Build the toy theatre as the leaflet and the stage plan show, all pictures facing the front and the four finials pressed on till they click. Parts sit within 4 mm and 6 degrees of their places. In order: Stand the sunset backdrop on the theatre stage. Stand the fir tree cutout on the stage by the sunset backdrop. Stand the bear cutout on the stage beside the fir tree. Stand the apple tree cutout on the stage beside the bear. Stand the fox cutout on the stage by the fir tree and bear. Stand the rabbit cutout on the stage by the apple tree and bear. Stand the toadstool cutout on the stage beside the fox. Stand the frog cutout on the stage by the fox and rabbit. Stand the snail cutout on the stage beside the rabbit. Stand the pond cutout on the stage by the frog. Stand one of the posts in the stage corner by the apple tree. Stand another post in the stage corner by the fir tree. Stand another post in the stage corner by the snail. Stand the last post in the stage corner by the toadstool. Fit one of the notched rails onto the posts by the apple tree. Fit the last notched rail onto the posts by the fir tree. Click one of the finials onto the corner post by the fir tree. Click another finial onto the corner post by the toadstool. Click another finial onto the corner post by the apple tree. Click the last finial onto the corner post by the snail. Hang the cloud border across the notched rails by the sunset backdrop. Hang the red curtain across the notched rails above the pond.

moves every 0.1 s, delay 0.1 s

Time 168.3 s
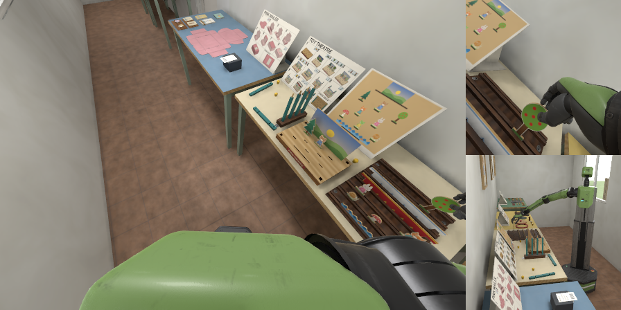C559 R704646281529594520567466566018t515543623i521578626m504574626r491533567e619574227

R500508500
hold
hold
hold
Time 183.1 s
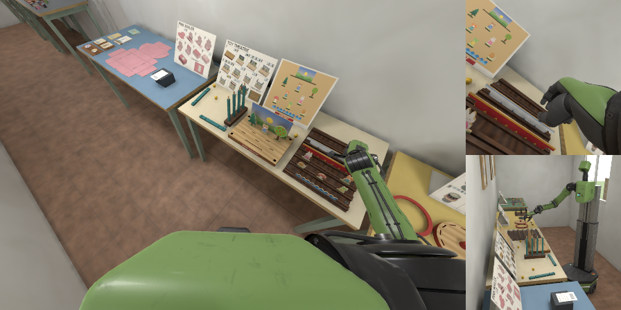C559 R627651338525595520557469576018t516543623i521578625m504574625r491533567e600607236

R521529474501489499500
R520526474501489500500
R517522474501491501500
R514517476501493502500
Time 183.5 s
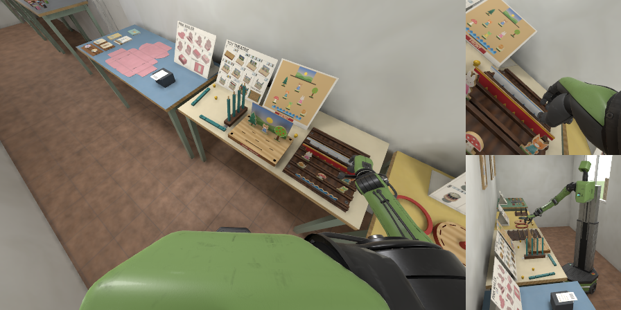C559 R636663328522594525544467584018t516543623i521578625m504574625r491533567e604601227

R510511482500494501500
R506507487500496500500
R503504492500498500500
R502503495
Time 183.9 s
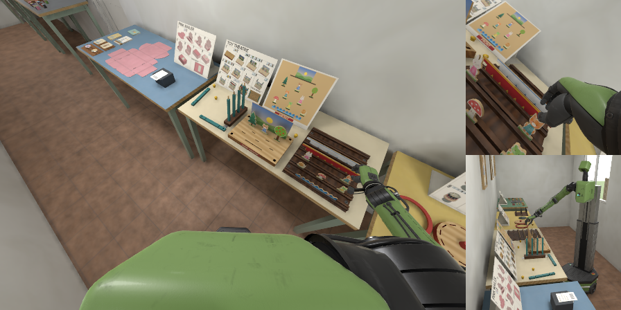C559 R640669320518594528537467587018t516543623i521578625m504574625r491533567e606597223

R501501498500499500500
R500500498
R500500499
hold
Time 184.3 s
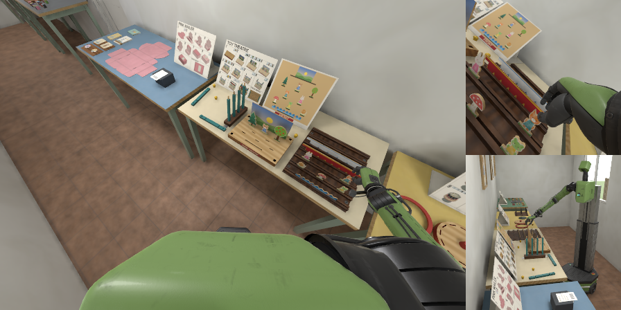C559 R641670318518594528536467588018t516543623i521578625m504574625r491533567e607597223

hold
R500502500
R500508500e500509500
R500517500e500517500
